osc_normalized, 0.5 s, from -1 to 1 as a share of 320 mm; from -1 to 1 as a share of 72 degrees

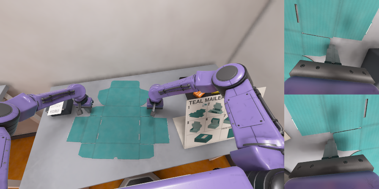R 512 -152 12, 0 -1 -100, 18 98 -1, 0. L 588 269 12, 1 1 -100, 18 98 1, 0. Base. Head -9 53. Camera 123 -13 739, 60 -9 -80, -16 -99 0

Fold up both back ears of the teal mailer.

[-0.049, 0.106, 0.004, 0.000, 0.000, 0.000, 1.00, -0.049, 0.106, 0.003, 0.000, 0.000, 0.000, 1.00, 0.000, 0.000, 0.000, 0.000, 0.000]
